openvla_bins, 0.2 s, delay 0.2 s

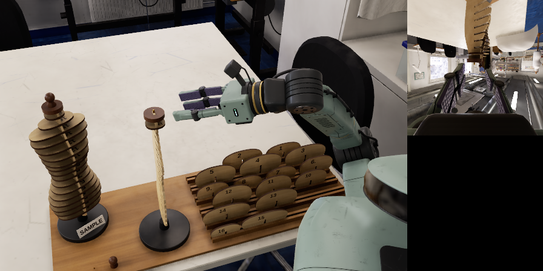R -36 -58 895, -91 9 41, -28 60 -75, 42. Base. Camera 950, 0 -78 -62

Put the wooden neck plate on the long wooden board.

116 129 134 128 128 128 137 128 128 128
